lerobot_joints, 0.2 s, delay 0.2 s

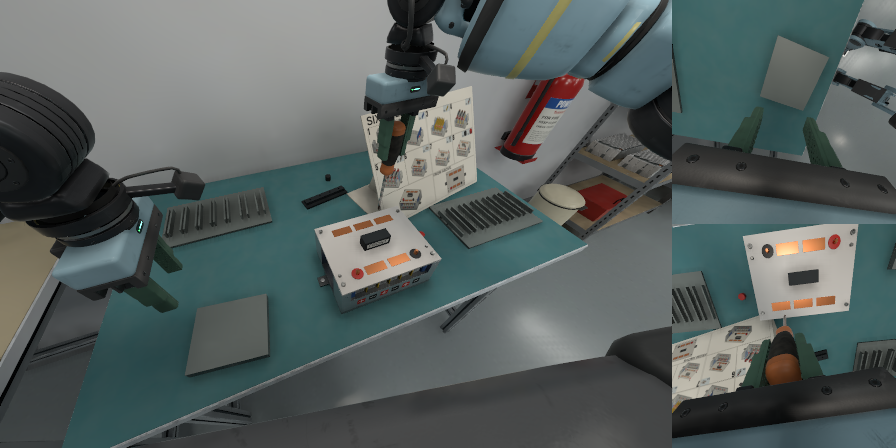R joints 137 30 -94 81 -72 100 33, 550 -172 265, -1 0 -100, -32 95 0, 29. L joints 123 50 -79 128 105 -100 3, 371 195 193, -1 0 -100, -98 -21 1, 52. Torso joints 419. Base. Head -9 47. Camera 186 -12 476, 67 -10 -73, -15 -99 0
{"right_j1.pos": 136.9, "right_j2.pos": 29.8, "right_j3.pos": -93.7, "right_j4.pos": 80.7, "right_j5.pos": -72.1, "right_j6.pos": 100.2, "right_j7.pos": 33.0, "right_grip.pos": 26, "left_j1.pos": 123.4, "left_j2.pos": 49.7, "left_j3.pos": -79.2, "left_j4.pos": 128.3, "left_j5.pos": 105.3, "left_j6.pos": -100.1, "left_j7.pos": 2.5, "left_grip.pos": 48, "t1.pos": 419.0, "forward.pos": 0.0, "left.pos": 0.0, "turn_left.pos": 0.0, "pan.pos": -8.7, "tilt.pos": 47.0}

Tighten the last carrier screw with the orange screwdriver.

{"right_j1.pos": 133.8, "right_j2.pos": 25.7, "right_j3.pos": -88.7, "right_j4.pos": 80.6, "right_j5.pos": -74.0, "right_j6.pos": 101.8, "right_j7.pos": -14.0, "right_grip.pos": 0, "left_j1.pos": 123.1, "left_j2.pos": 49.7, "left_j3.pos": -79.4, "left_j4.pos": 128.4, "left_j5.pos": 105.1, "left_j6.pos": -99.9, "left_j7.pos": 2.4, "left_grip.pos": 48, "t1.pos": 420.2, "forward.pos": 0.0, "left.pos": 0.1, "turn_left.pos": 0.0, "pan.pos": -8.7, "tilt.pos": 47.0}
